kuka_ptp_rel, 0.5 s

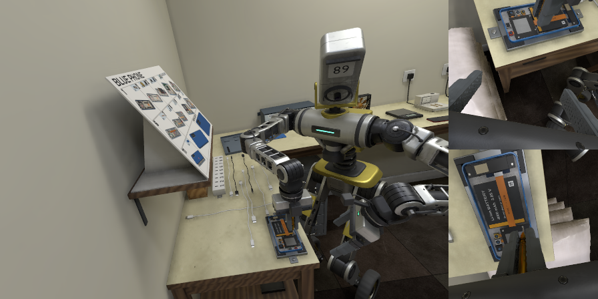R joints 90 -3 -88 69 -91 92 -162, 453 82 61, 0 0 -100, -82 58 0, 9. L joints 45 72 -43 120 97 -65 -27, 411 206 67, 24 -57 -79, -92 -39 0, 110. Torso joints 323. Base. Camera 899 425 612, -51 -75 -41, -77 62 -17

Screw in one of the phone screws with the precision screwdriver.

R: PTP_REL {A1 -0.22, A2 -0.09, A3 -0.17, A4 -0.39, A5 -0.15, A6 -0.22, A7 -0.30}
R: GRIP(0.1)
